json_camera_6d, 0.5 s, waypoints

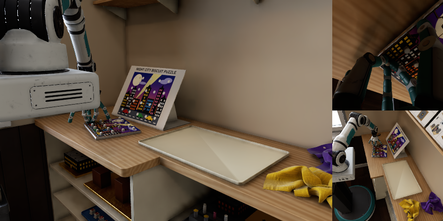R -362 46 1285, 0 97 23, 36 21 -91, 7, tips 0 -11 145, 89 -29 145, 7 9 146, -7 9 146, -90 -29 145. Base. Camera 371, 0 -97 -23
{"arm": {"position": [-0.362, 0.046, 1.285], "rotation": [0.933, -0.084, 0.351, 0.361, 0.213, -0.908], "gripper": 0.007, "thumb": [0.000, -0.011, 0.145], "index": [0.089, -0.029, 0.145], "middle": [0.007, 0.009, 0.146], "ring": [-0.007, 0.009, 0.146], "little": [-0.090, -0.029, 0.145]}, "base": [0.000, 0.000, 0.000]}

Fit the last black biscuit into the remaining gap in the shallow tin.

{"arm": {"position": [-0.362, 0.047, 1.285], "rotation": [0.933, -0.084, 0.351, 0.361, 0.214, -0.908], "gripper": 0.009, "thumb": [0.000, -0.012, 0.145], "index": [0.089, -0.029, 0.145], "middle": [0.007, 0.010, 0.146], "ring": [-0.007, 0.009, 0.145], "little": [-0.090, -0.029, 0.145]}, "base": [0.000, 0.000, 0.000]}
